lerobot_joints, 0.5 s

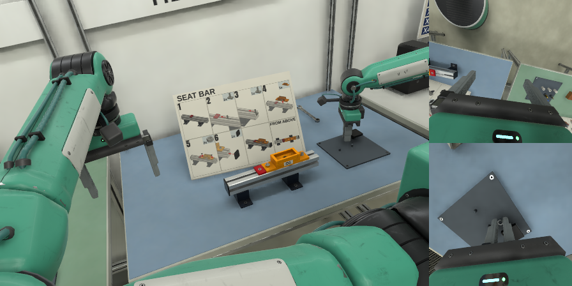R joints 99 37 -112 91 -83 73 -9, 637 -206 891, 0 0 -100, 88 -48 0, 12. L joints 10 111 7 105 115 -101 17, 419 533 1178, 0 0 -100, 0 100 0, 110. Torso joints 604. Base. Camera -79 482 1520, 81 -23 -54, -36 -92 -15
{"right_j1.pos": 98.8, "right_j2.pos": 36.7, "right_j3.pos": -112.4, "right_j4.pos": 91.2, "right_j5.pos": -83.3, "right_j6.pos": 72.6, "right_j7.pos": -9.1, "right_grip.pos": 11, "left_j1.pos": 10.1, "left_j2.pos": 111.1, "left_j3.pos": 7.2, "left_j4.pos": 105.4, "left_j5.pos": 115.2, "left_j6.pos": -100.6, "left_j7.pos": 17.2, "left_grip.pos": 100, "t1.pos": 604.4, "forward.pos": 0.0, "left.pos": 0.0, "turn_left.pos": 0.0}

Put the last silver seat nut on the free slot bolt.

{"right_j1.pos": 102.1, "right_j2.pos": 33.8, "right_j3.pos": -108.9, "right_j4.pos": 93.2, "right_j5.pos": -80.4, "right_j6.pos": 77.5, "right_j7.pos": -39.5, "right_grip.pos": 0, "left_j1.pos": 10.1, "left_j2.pos": 111.1, "left_j3.pos": 7.2, "left_j4.pos": 105.4, "left_j5.pos": 115.2, "left_j6.pos": -100.6, "left_j7.pos": 17.2, "left_grip.pos": 100, "t1.pos": 604.4, "forward.pos": 0.0, "left.pos": 0.0, "turn_left.pos": 0.0}
